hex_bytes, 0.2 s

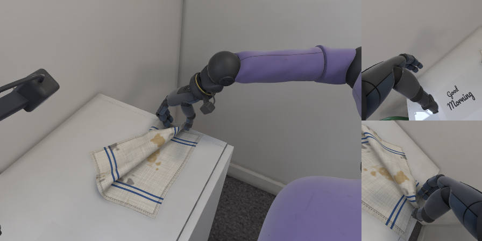R 23 499 530, 5 100 -1, -92 5 38, 34, tips 17 15 105, 26 65 106, 7 65 106. L -199 248 142, 0 100 0, 90 0 -44, 83, tips 17 11 104, 26 -92 107, 7 -92 107. Camera 1324, 4 68 73, 100 -6 0

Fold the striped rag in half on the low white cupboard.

7F3728802800800800968800800800800800800800800800800800800800800800000800800800800800800800800800
